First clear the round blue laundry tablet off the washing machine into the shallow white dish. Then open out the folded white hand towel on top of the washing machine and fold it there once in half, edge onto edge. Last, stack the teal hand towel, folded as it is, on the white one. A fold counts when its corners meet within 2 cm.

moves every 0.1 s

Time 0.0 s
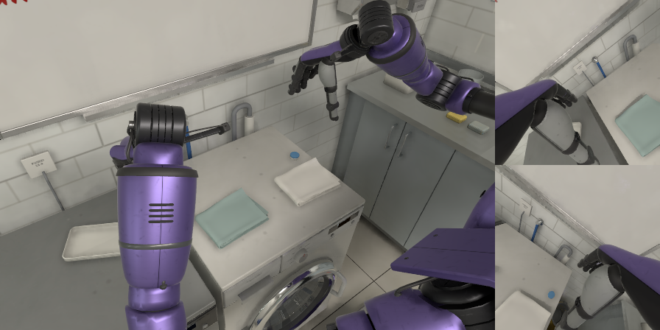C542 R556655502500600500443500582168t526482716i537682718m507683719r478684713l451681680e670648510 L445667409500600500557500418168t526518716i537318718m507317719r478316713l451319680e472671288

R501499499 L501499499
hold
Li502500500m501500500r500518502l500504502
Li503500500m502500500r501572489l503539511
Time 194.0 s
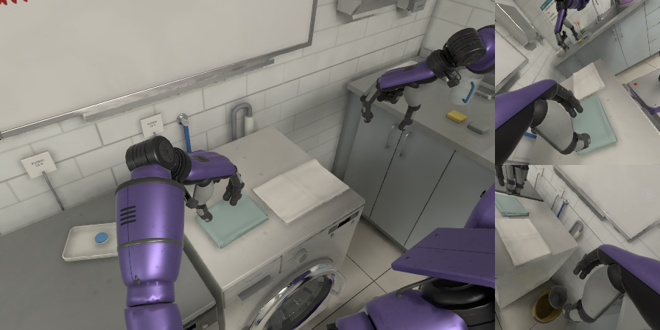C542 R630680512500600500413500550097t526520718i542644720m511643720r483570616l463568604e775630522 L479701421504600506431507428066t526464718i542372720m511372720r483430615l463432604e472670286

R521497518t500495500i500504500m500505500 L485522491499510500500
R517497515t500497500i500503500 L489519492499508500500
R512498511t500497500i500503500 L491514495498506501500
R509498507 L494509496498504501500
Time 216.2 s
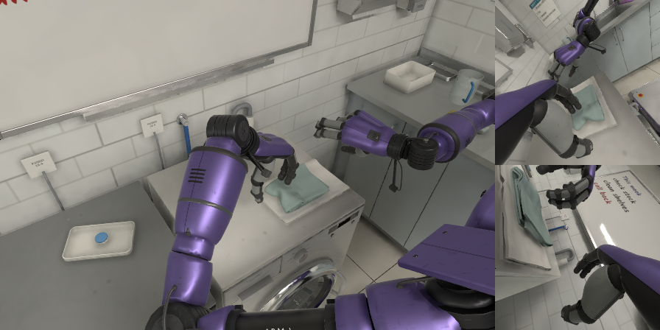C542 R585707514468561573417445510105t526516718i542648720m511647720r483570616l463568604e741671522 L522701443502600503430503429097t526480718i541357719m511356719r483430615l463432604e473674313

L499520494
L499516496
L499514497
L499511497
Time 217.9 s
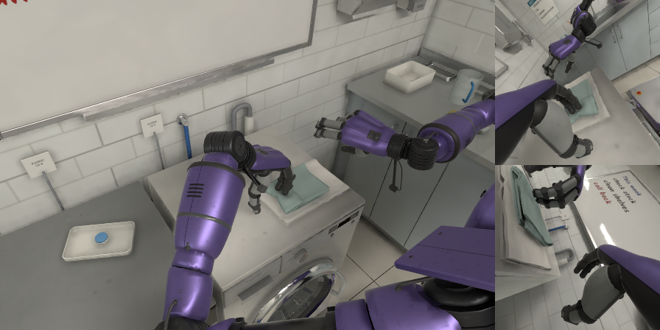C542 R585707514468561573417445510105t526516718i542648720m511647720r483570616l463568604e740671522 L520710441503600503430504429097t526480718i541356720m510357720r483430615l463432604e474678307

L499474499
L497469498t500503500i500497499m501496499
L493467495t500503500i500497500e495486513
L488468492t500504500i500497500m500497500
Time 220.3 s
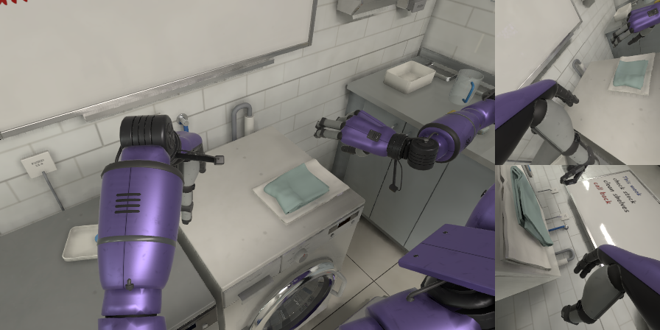C542 R585707514468561573417445510105t526516718i542648720m511647720r483570616l463568604e740671521 L461675415501600500498500400168t526518716i541323720m511319719r483430615l463432604e469649270

L493500496
hold
L501499499500500501500
hold
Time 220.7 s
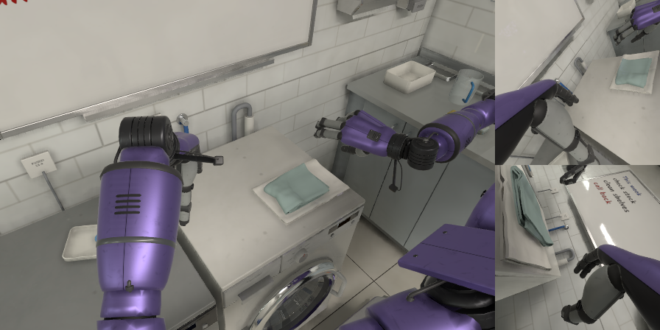C542 R585707514468561573417445510105t526516718i542648720m511647720r483570616l463568604e741671521 L460675415500600500500500400168t526519716i541323720m511318719r483430615l463432604e470648270

R501498499t500498500i500502500m500503500
R506495500497500499500
R512490501493501498500t500496500i500504500m500504500e507484505
R519483504489502496500t500494500i500506500m500506500
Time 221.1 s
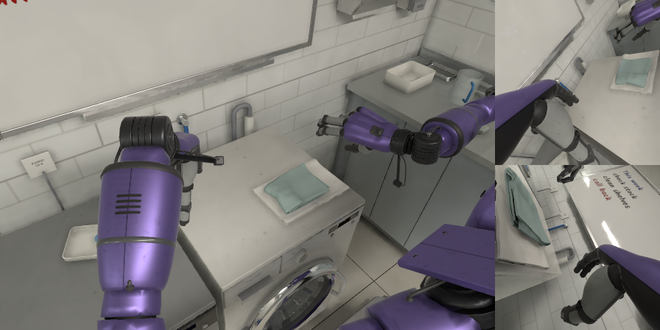C542 R587705514470565570416447513110t526514718i542650720m511650720r483570616l463568604e743668523 L460675415500600500500500400168t526519716i541323720m511318719r483430615l463432604e470648270

R525479505485503495500t500496500i500504500m500504500
R528476507483503495500t500491500i500508500m500508500 L501499499i501494498
R529475507483503495500t500496500i500504500m500504500e525465505
R529476507483504494500t500489500i500510500m500510500
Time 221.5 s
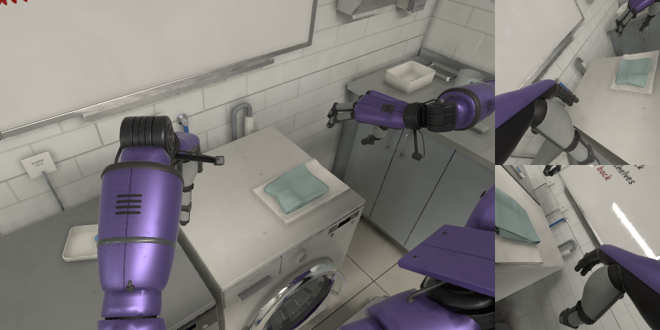C542 R601696516479583551413460529127t526505718i542658720m511658720r483570616l463568604e754654525 L460675415500600500500500400168t526519716i541321720m511318719r483430615l463432604e470649270

R529476506483504494500t500496500i500504500m500504500
R529475507483504495500t500489500i500511500m500511500
R530476508483504495500t500496500i500504500m500505500e525473496
R530477509484504495500t500489500i500511500m500512500
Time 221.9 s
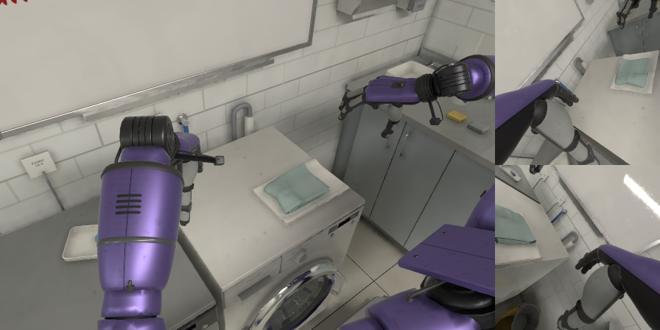C542 R613689518488594531412475540147t526495718i542669720m511668720r483570616l463568604e766640524 L460675415500600500500500400168t526519716i541321720m511318719r483430615l463432604e470649270

R529477509484504495500t500495500i500504500m500505500
R530479508483504494500t500489499i499506501m500511500
R528479508484503495500t500495499i500505499m500505499
R521483506488503496500t500493498i500508498m500508499
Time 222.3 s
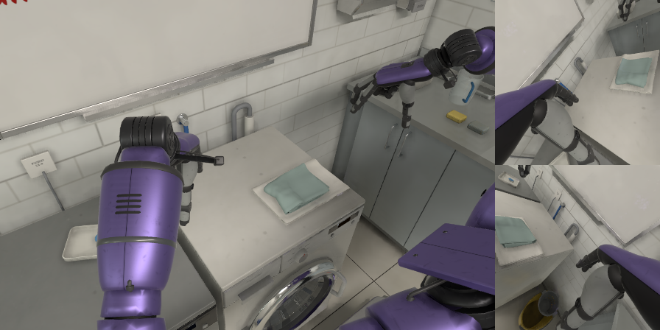C542 R627679520497600505413495548166t526485717i541675721m511679719r483570616l463568604e777632521 L460675415500600500500500400168t526519716i541321720m511317719r483430615l463432604e470648269

R514488504492503497500
R507494501
hold
R501500500501500499500
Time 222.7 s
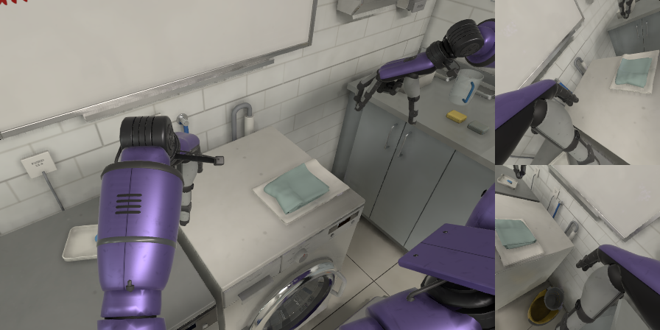C542 R630677521499600500413499550168t526482716i541677720m511683719r483570616l463568604e779630521 L460675415500600500500500400168t526519716i541321720m511318719r483430615l463432604e470648269

hold
R500499499
hold
hold
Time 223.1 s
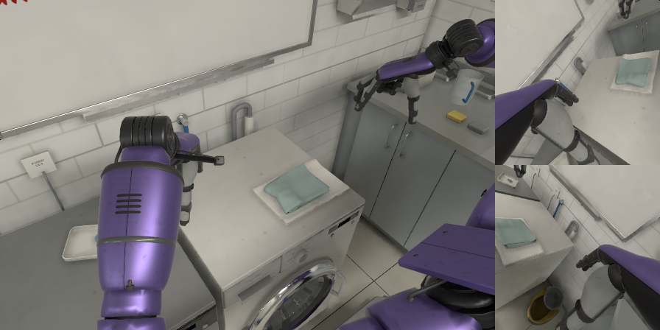C542 R630677521500600500413500550168t526482716i541677720m511683719r483570616l463568604e779630521 L460675415500600500500500400168t526519716i541321720m511318719r483430615l463432604e470648270

hold
hold
hold
R501499499
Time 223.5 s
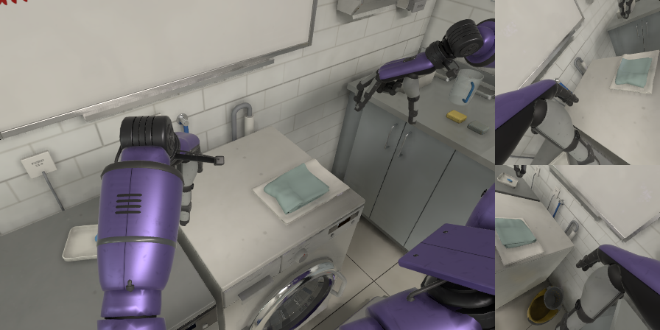C542 R630677521500600500413500550168t526482716i541677720m511683719r483570616l463568604e779630521 L460675415500600500500500400168t526519716i541321720m511318719r483430615l463432604e470648270

hold
hold
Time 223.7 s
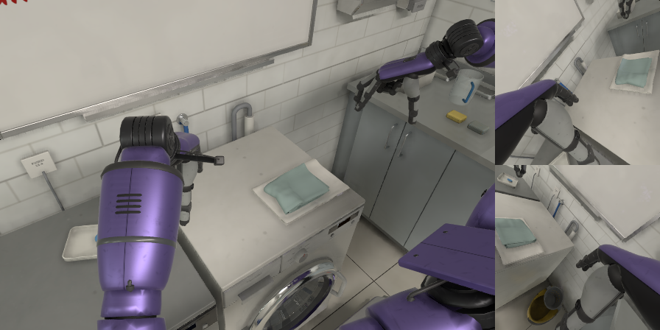C542 R630677521500600500413500550168t526482716i541677720m511683719r483570616l463568604e779630521 L460675415500600500500500400168t526519716i541321720m511318719r483430615l463432604e470648270

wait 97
Li500497499
hold
hold
hold
hold
hold
hold
hold
hold
hold
hold
hold
hold
hold
hold
hold
hold
hold
hold
hold
hold
hold
hold
hold
hold
hold
hold
hold
hold
hold
hold
hold
hold
hold
hold
hold
hold
hold
hold
hold
hold
hold
hold
hold
hold
hold
hold
hold
hold
hold
hold
hold
hold
hold
hold
hold
hold
hold
done
